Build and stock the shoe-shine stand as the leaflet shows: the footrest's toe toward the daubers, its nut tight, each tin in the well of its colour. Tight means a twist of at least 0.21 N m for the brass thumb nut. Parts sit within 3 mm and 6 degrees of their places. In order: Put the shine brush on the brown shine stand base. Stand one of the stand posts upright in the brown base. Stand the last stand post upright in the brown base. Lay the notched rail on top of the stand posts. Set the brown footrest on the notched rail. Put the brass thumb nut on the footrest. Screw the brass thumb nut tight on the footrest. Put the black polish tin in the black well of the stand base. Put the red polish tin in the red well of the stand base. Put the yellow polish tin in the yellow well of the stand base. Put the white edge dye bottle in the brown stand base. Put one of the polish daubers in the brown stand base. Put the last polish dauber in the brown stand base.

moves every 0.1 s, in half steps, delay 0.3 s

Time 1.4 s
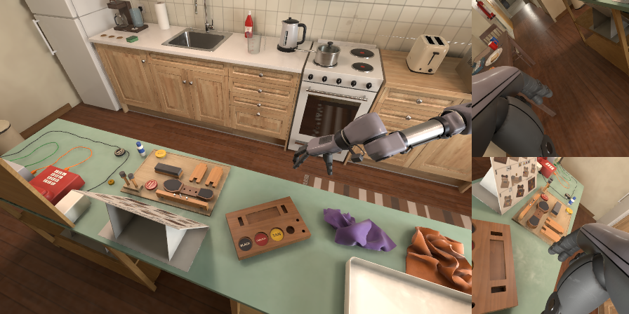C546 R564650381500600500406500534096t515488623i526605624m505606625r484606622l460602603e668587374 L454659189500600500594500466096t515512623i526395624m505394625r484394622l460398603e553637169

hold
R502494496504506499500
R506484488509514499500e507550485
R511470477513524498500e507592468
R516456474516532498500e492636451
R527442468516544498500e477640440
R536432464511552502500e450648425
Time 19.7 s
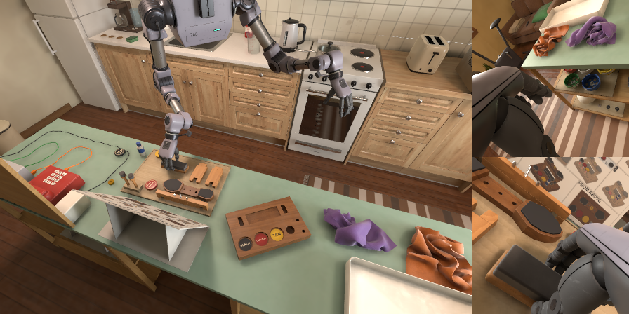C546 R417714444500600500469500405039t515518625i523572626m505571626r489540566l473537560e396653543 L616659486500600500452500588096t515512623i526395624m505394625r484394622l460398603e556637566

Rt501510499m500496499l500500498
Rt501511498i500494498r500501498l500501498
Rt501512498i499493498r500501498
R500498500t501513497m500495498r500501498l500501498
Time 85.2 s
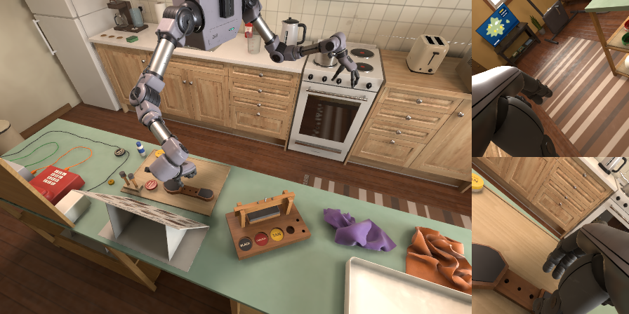C546 R442690400500600500529500596037t515521625i523573625m505573626r489540566l473538559e408620446 L648659551500600500421500561096t515512623i526395624m505394625r484394622l460398603e561637600

R500522500
hold
hold
hold
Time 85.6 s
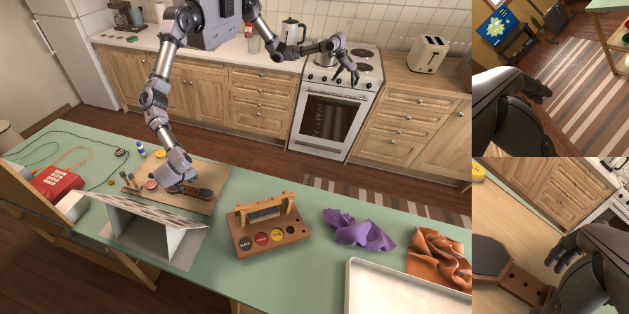C546 R442699400500600500529500596056t515511625i524582625m505582626r489540566l473538559e416625447 L648659551500600500421500561096t515512623i526395624m505394625r484394622l460398603e561637600

R492516516
R484532529
R480546537
R483552532
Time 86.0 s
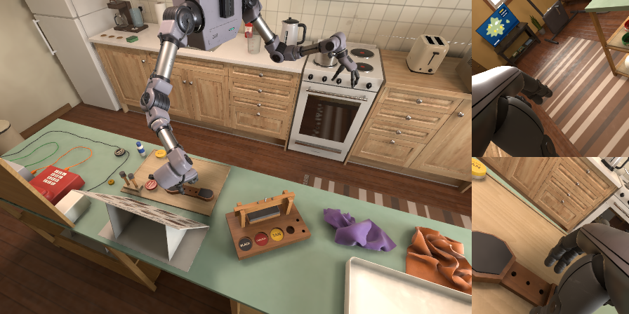C546 R442700400500600500529500596056t515511625i524582625m505582626r489540566l473538559e415626448 L648659551500600500421500561096t515512623i526395624m505394625r484394622l460398603e561637600

R489552523
R494548512
R500538503
R500530500
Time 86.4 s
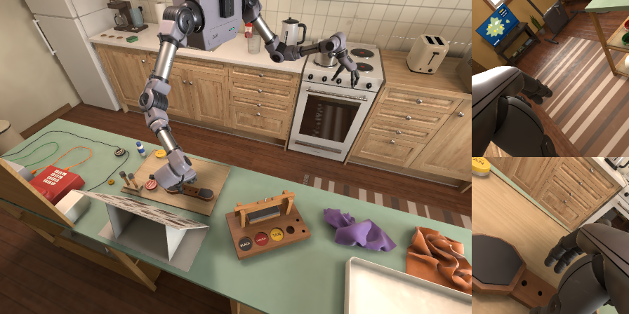C546 R438710407500600500529500596056t515511625i524582625m505582626r489540566l473538559e414629452 L648659551500600500421500561096t515512623i526395624m505394625r484394622l460398603e561637600

R500516500
R500506500
hold
hold
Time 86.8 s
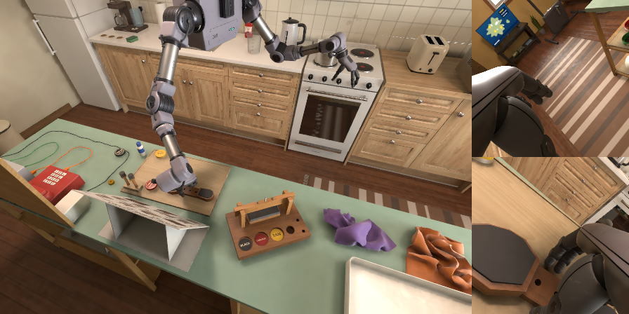C546 R438717408500600500530500596056t515511625i524582625m505582626r489540566l473538559e419631452 L648659551500600500421500561096t515512623i526395624m505394625r484394622l460398603e561637600

Rt500502500i500498500m500498500
Rt500505500i500495500m500495500
Rm500495500
Rt500504500i500495500m500495500
Rt500504500i500495500m500495500
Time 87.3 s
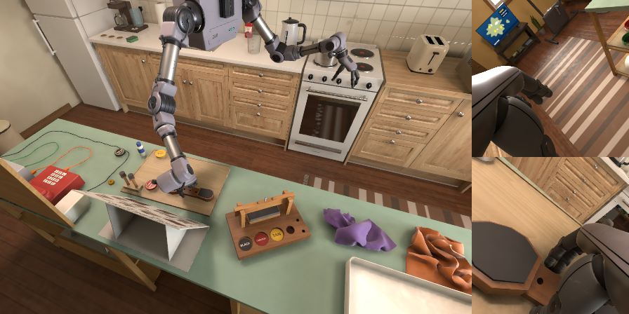C546 R438718408500600500529500596052t515513625i523580625m505580626r489540566l473538559e420632452 L648659551500600500421500561096t515512623i526395624m505394625r484394622l460398603e561637600

Rt500504500i500495500m500495500
Rt500501500i500499500m500499500
R500500500t501508499i500498500m500497499r500500499l500500499
Rt501514497i500495499m500495498r500500497l500500497
Rt501517497i499492499m500493498
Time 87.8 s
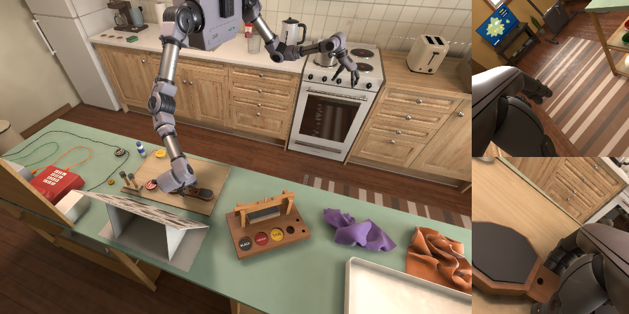C546 R438717408500600500529500596044t515516625i523575626m505575626r489540566l473538559e420632452 L648659551500600500421500561096t515512623i526395624m505394625r484394622l460398603e561637600

Rt501515497r500500497l500500498
Rt501517497i499490499m500491498r500500497l500500498
R502498499i499491498l500500498
R502488499r500500497l500500498
R502476499500502500500
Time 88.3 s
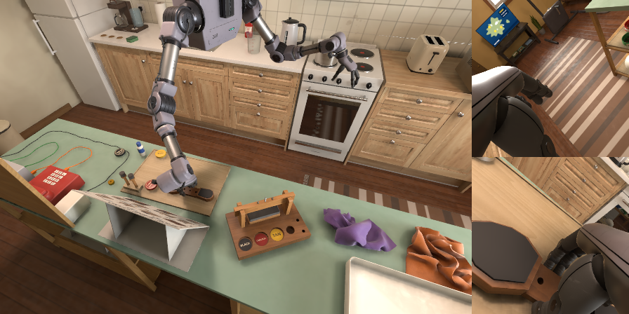C546 R438717408500600500529500596042t515518625i523574626m505575625r489540561l473538556e420632452 L648659551500600500421500561096t515512623i526395624m505394625r484394622l460398603e561637600

R505460496500506500500r500501497l500501498
R515448494500514500500
R532448489500530500500
R545456484502544499500r500501499l500501499
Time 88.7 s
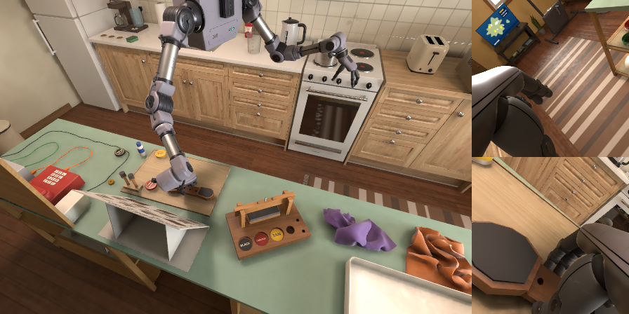C546 R438713408500600500531500595041t515518625i523574625m505574625r489540558l473538553e415630452 L648659551500600500421500561096t515512623i526395624m505394625r484394622l460398603e561637600

R559458479502554499500
R570452474499564498500
R574448473499568498500r500501499l500501499
R576446472500572497500
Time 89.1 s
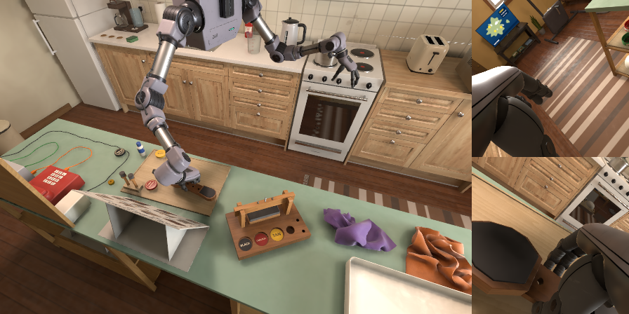C546 R447703405499600500556500583041t515518625i523574625m505574625r488542556l472539552e408625450 L648659551500600500421500561096t515512623i526395624m505394625r484394622l460398603e561637600

R576446472500572497500
R577446474499572498500
R577446474499570498500
R579446472499572498500
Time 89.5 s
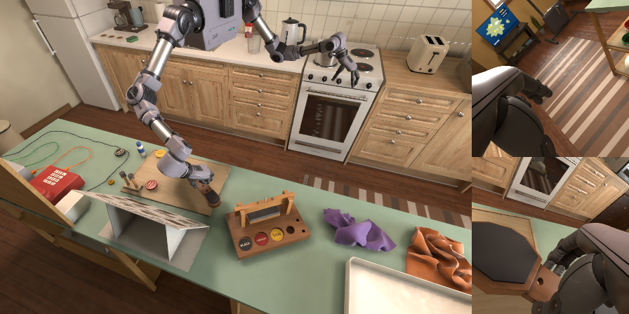C546 R461694400499600500586500551041t515518625i523574625m505574625r488543556l472540551e403621450 L648659551500600500421500561096t515512623i526395624m505394625r484394622l460398603e561637600

R578448471499572498500
R580448471499572498500
R579450472499570498500
R578450471499572498500
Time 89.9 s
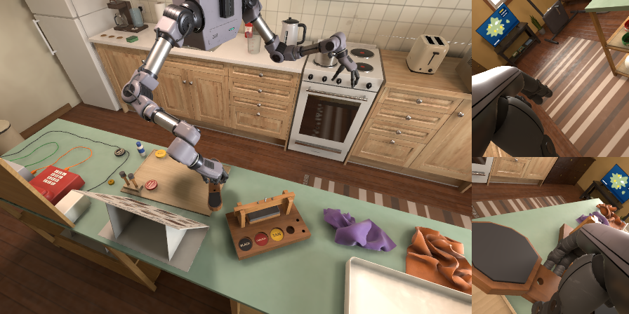C546 R478682394499600501600501496041t515518625i523574625m505574625r488543555l472540551e400620451 L648659551500600500421500561096t515512623i526395624m505394625r484394622l460398603e561637600

R576454472497572500500
R574458473497568500500
R568462475497562500500
R562464477498556501500
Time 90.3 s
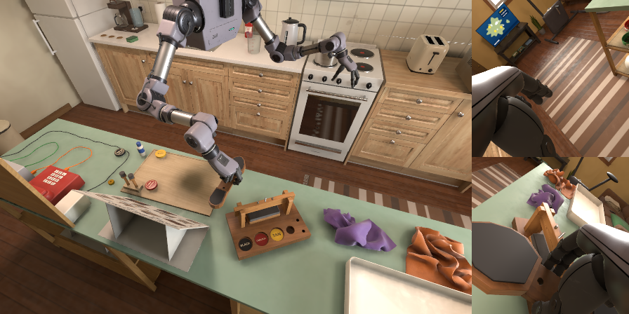C546 R492673389500600502589501454041t515518625i523574625m505574625r488543555l472540551e409629454 L648659551500600500421500561096t515512623i526395624m505394625r484394622l460398603e561637600

R558466481498552501500
R551470482498548501500
R545476484497542502500
R541478485497536502500
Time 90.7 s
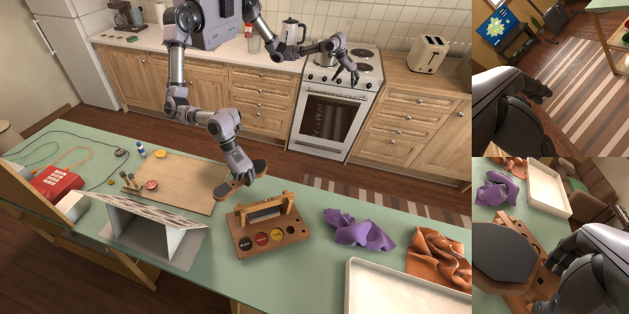C546 R507665384501600501558500419041t515518625i523574625m505574625r488543555l472540551e438641460 L648659551500600500421500561096t515512623i526395624m505394625r484394622l460398603e561637600

R536480489498530501500
R527484490498524501500
R515490494
R506494498500504500500
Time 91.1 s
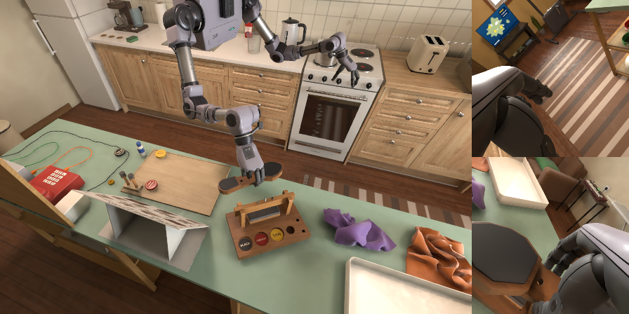C546 R515661381501600500535500406041t515518625i523574625m505574625r488543555l472540551e456640462 L648659551500600500421500561096t515512623i526395624m505394625r484394622l460398603e561637600

hold
R500498500
R502502499
R514516492498500501500
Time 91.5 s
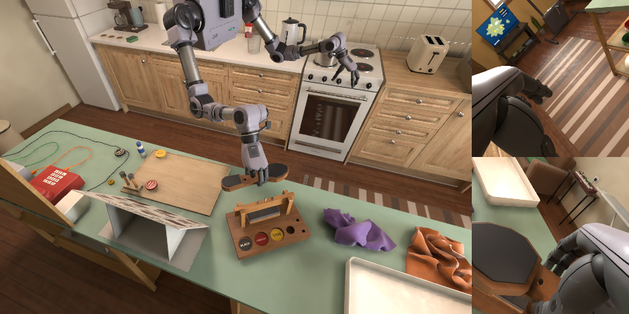C546 R517660381501600500529500404041t515518625i523574625m505574625r488543555l472540551e460640462 L648659551500600500421500561096t515512623i526395624m505394625r484394622l460398603e561637600

R528532484
R538544477
R541550475
R542550477498502501500
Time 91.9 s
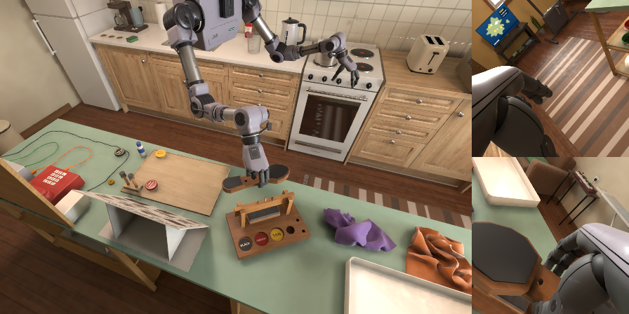C546 R519662380500600500529500404041t515518625i523574625m505574625r488543555l472540551e461639463 L648659551500600500421500561096t515512623i526395624m505394625r484394622l460398603e561637600

R538544480
R525538487
R511532492
R505520496499500498500
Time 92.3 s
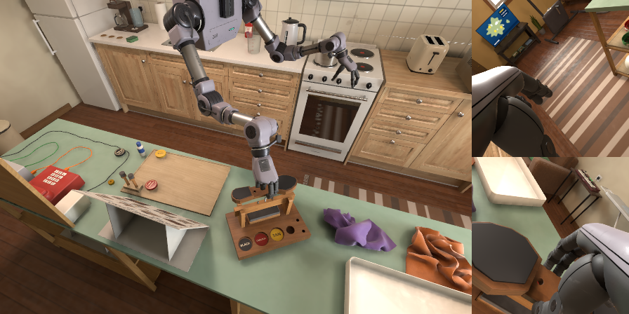C546 R527672375499600500529500404041t515518625i523574625m505574625r488543555l472540551e469636462 L648659551500600500421500561096t515512623i526395624m505394625r484394622l460398603e561637600

hold
hold
hold
R500500500t503517497
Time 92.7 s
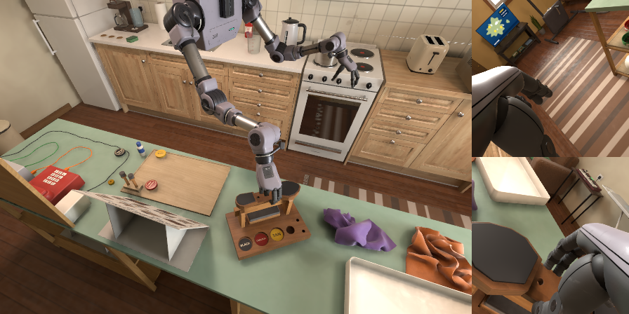C546 R530678373500600499529499404041t515518625i523574625m505574625r488543555l472540551e473634462 L648659551500600500421500561096t515512623i526395624m505394625r484394622l460398603e561637600

hold
R501504502
R500508500
R498510501
R500510500
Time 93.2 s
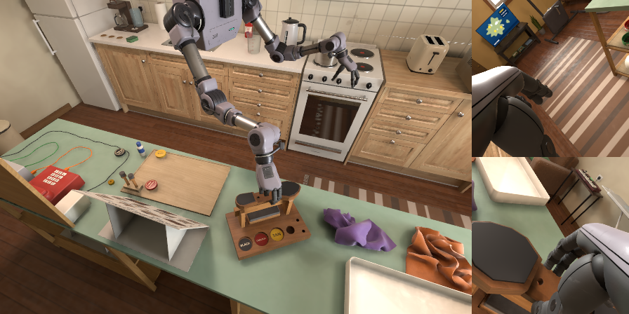C546 R530678373500600499529499404041t516518625i523574625m505574625r488543555l472540551e473634462 L648659551500600500421500561096t515512623i526395624m505394625r484394622l460398603e561637600

R500510500
R500510500
R500510500t500517497
R500510500
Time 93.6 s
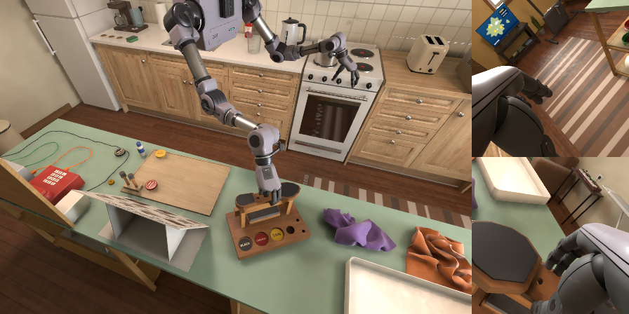C546 R529680373500600499529499404041t516518625i523574625m505574625r488543555l472540551e473634462 L648659551500600500421500561096t515512623i526395624m505394625r484394622l460398603e561637600

R500510500
R500510500
R500510500
R500510500
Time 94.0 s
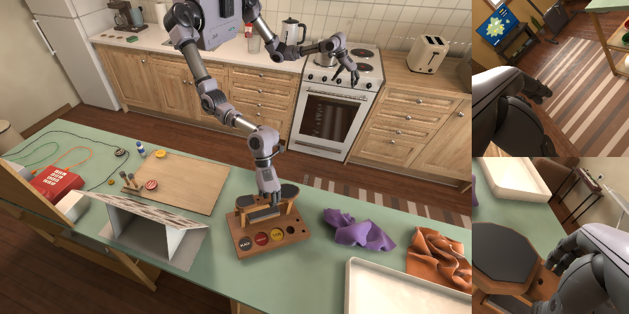C546 R530683374500600499529499404041t515518625i523574625m505574625r488543555l472540551e473635462 L648659551500600500421500561096t515512623i526395624m505394625r484394622l460398603e561637600

R500506500
R500504500
R500498500
hold
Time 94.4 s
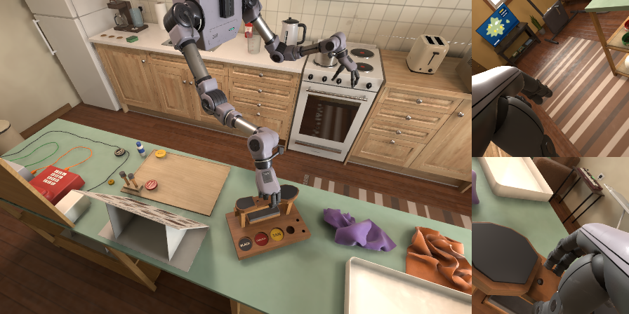C546 R530685374500600499529499404041t514518625i523574625m505574626r488543555l472540551e473635462 L648659551500600500421500561096t515512623i526395624m505394625r484394622l460398603e561637600

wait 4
R499500498t501510498i500495499m500495498
Rt500502500i500499500m500499500
Rt500499500i500501500m500501500
hold
Ri500501500m500501500
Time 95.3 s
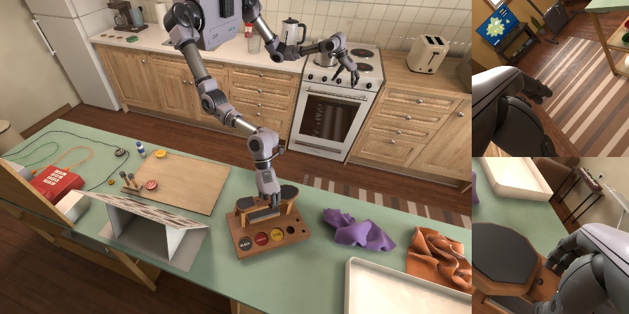C546 R530685373500600499529499404045t514516625i523575625m505575626r488543555l472540551e473634462 L648659551500600500421500561096t515512623i526395624m505394625r484394622l460398603e561637600

Rt500499500i500501500m500501500
Rt500496500i500504500m500504500
Rt500493500i501507500m500507500r500498504l500499503
Rm500507500r500497506l501498505
Rt501498500i500504500m500504500r500498508l501498506
Rl500499505
Rr500500504
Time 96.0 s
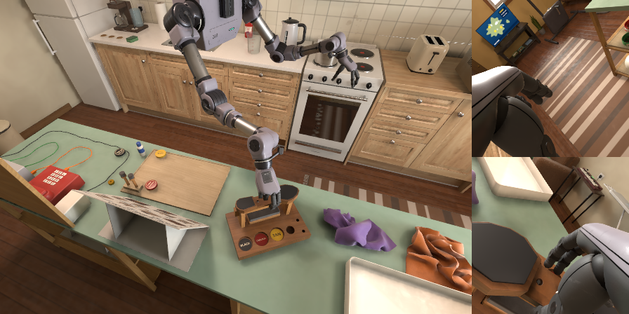C546 R529685373500600499529499404057t514510625i524582625m505582626r489540559l473539554e473634462 L648659551500600500421500561096t515512623i526395624m505394625r484394622l460398603e561637600

R498494501l500500502
R498474501
R488458501500498500500
R466450505500494500500
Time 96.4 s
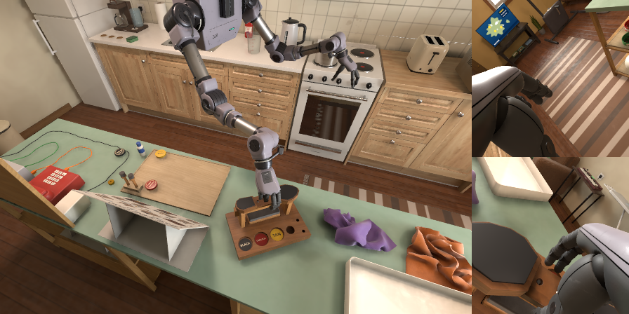C546 R529684373500600499529499404059t515510625i524583625m505583626r489540565l473538559e473635462 L648659551500600500421500561096t515512623i526395624m505394625r484394622l460398603e561637600

R435456510500488500500
R409466514500482500500
R393478516502480499500
R384492517503478500500
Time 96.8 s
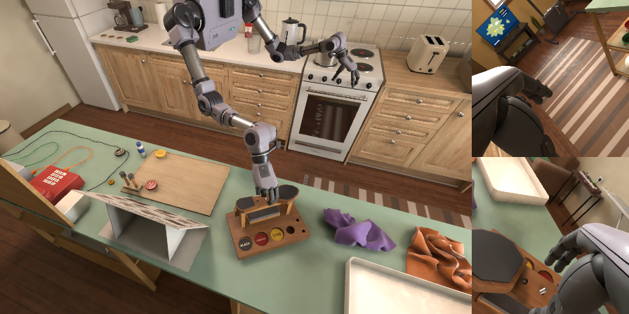C546 R523675374500600498532498405059t515510625i524583625m505584626r489540566l473538559e465638462 L648659551500600500421500561096t515512623i526395624m505394625r484394622l460398603e561637600

R387508518503478500500
R393518516503478500500
R400524516503482500500
R409524514500484500500
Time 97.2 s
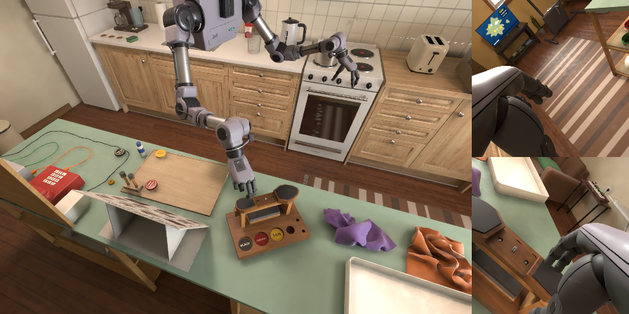C546 R503672377500600499545499410059t515510625i524583625m505584626r489540566l473538559e444641461 L648659551500600500421500561096t515512623i526395624m505394625r484394622l460398603e561637600

R421524513502484499500
R431520510502486499500
R447514506502490499500
R472508506
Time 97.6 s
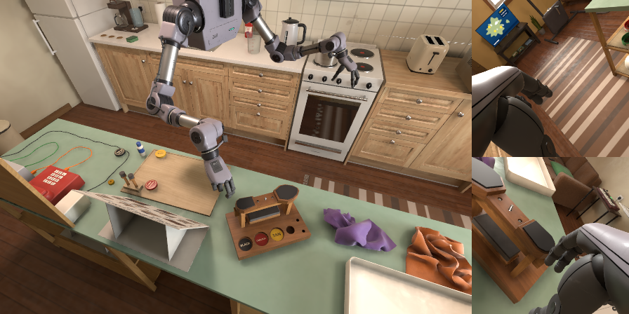C546 R482678381500600499557499418059t515510625i524583625m505584626r489540566l473538559e409633459 L648659551500600500421500561096t515512623i526395624m505394625r484394622l460398603e561637600

hold
R500500500
hold
B500500498
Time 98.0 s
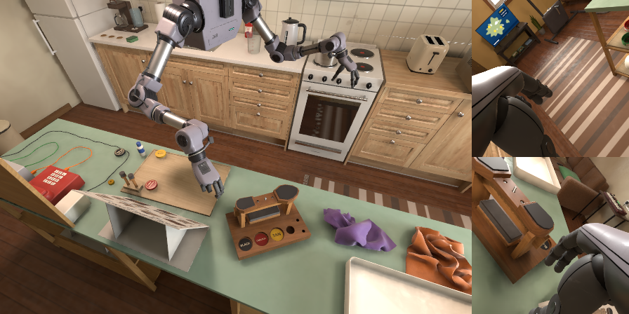C546 R475680382501600500561499421059t515510625i524583625m505584626r489540566l473538559e400627458 L648659551500600500421500561096t515512623i526395624m505394625r484394622l460398603e561637600

B498499491
B496497479
B493495465
B491493453
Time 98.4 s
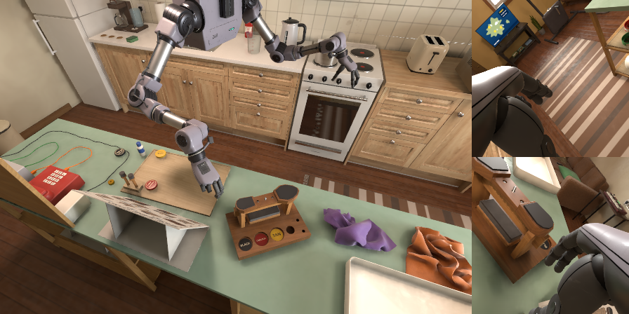C546 R474680382501600500560500420059t515510625i524583625m505584626r489540566l473538559e400627458 L648659550500600500421500561096t515512623i526395624m505394625r484394622l460398603e561637600

B489492443
B488491434
B487490427
B486489422
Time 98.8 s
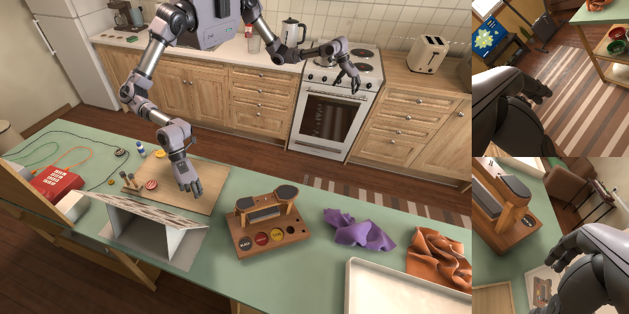C546 R451680382501600500551500414059t515510625i524583625m505584626r489540566l473538559e388627464 L643659531500600500428500570096t515512623i526395624m505394625r484394622l460398603e561637591

B485489421
B484489419
B485490422
B486490426
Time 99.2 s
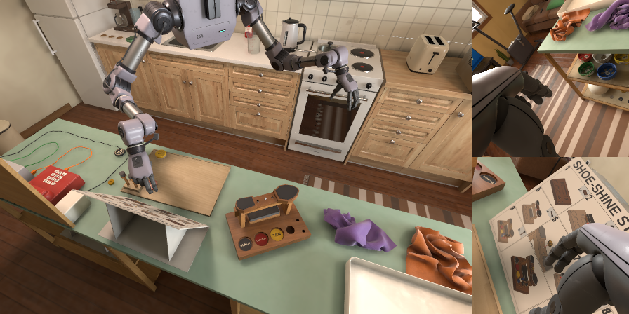C546 R402679392501600500529499404059t515510625i524583625m505584626r489540566l473538559e357627489 L623659489500600500447500585096t515512623i526395624m505394625r484394622l460398603e558637566

B487491432
B489492440
B491493449
B493495462
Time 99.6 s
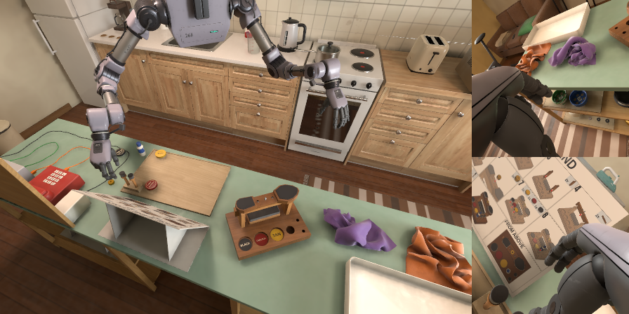C546 R360679410501600499508499400059t515510625i524583625m505584626r489540566l473538559e338627514 L597659458500600500466500594096t515512623i526395624m505394625r484394622l460398603e551637547

B495496474
B498498487
hold
hold
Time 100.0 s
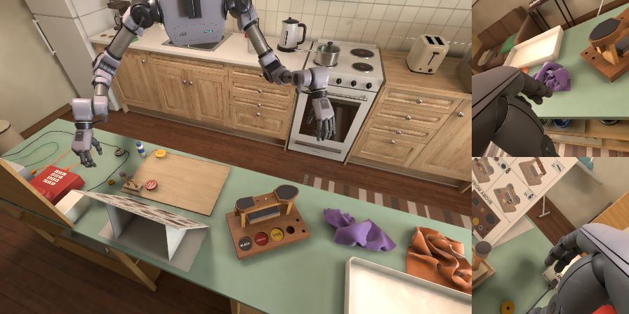C546 R339680424501600499496499400059t515510625i524583625m505584626r489540566l473538559e330627530 L581659443500600500478500598096t515512623i526395624m505394625r484394622l460398603e545637537

hold
R500500500
hold
hold
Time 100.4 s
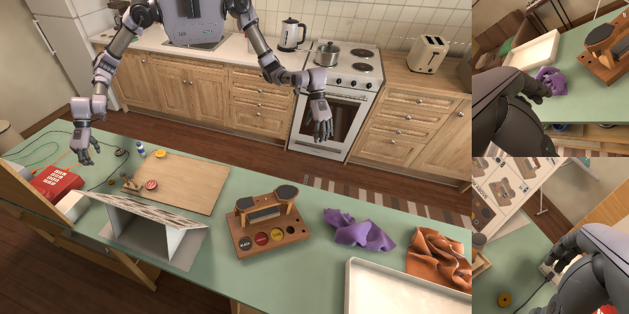C546 R338680425500600499495500400059t515510625i524583625m505584626r489540566l473538559e330627531 L580659442500600500479500598096t515512623i526395624m505394625r484394622l460398603e545637536

R501518502i500499500m500499500
R501540502t500504500i500496500m500495500
R502560503t500507500i499492500m500492500
R501566502t500510500i499490500m500490500
R501566502t500510500i500495500m500494500
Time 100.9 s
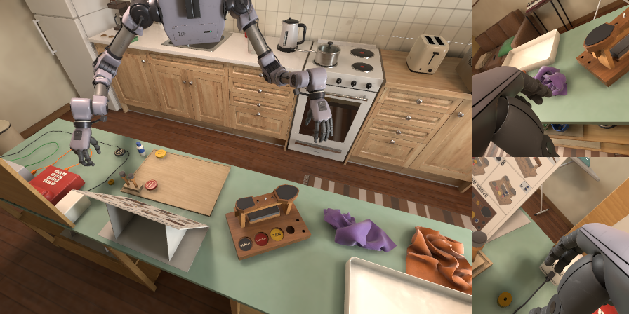C546 R339683425501600500495500400056t515511625i524582625m505582626r489540566l473538559e332629531 L580659442500600500479500598096t515512623i526395624m505394625r484394622l460398603e544637536

R501566502t500504500i500495500m500494500
R501556502501500502500t500504500
R501544502t500504499m500497499
R501526502t501513497i499494499m500493498r500501498l500500498
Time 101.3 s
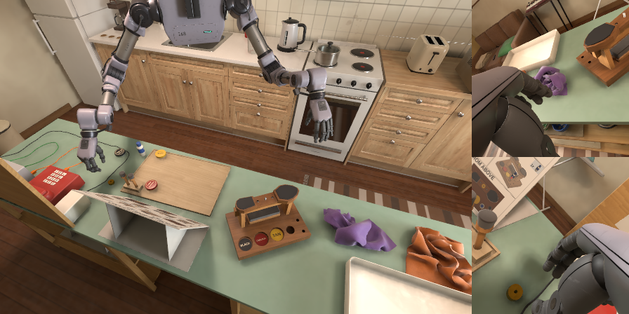C546 R339697425501600500495500400036t515521625i523573625m505572626r489540566l473538559e341637530 L580659442500600500479500598096t515512623i526395624m505394625r484394622l460398603e544637536

Rt500501500i500499500m500501500r500500501l500500501
Rm500502501r500500501l500500501
R500500500t499494501l500500501
Rm500501500
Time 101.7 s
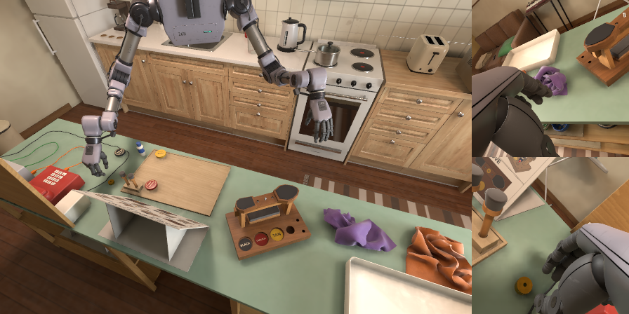C546 R339703425500600500495500400023t516530623i522568625m505567625r489540565l473538559e344639529 L580659442500600500479500598096t515512623i526395624m505394625r484394622l460398603e544637536

hold
hold
R502500499
hold
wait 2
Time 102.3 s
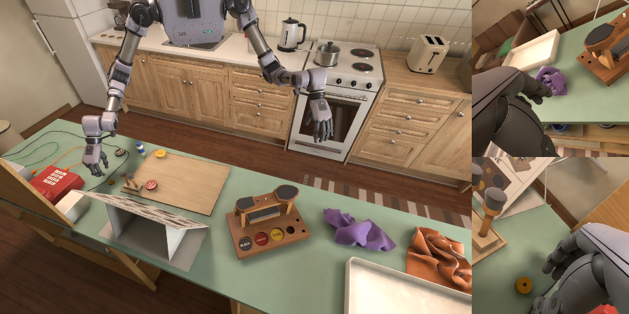C546 R339703425500600500495500400031t515524624i522569625m505570625r489540566l473538560e344639529 L580659442500600500479500598096t515512623i526395624m505394625r484394622l460398603e544637536

R504518492
R509536486
R514548482
R511548485
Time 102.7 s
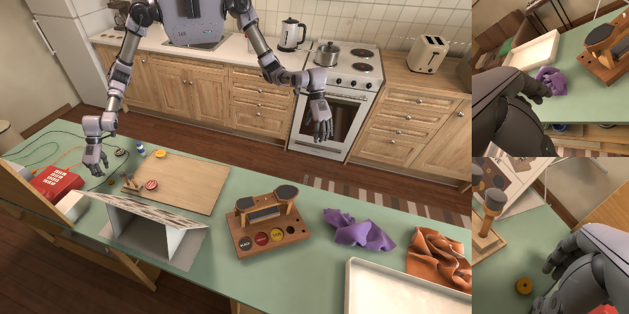C546 R339703425500600500495500400031t515524624i522569625m505570625r489540566l473538560e345639529 L580659442500600500479500598096t515512623i526395624m505394625r484394622l460398603e544637536

R507544490
R505540494
R502532499
R502526499
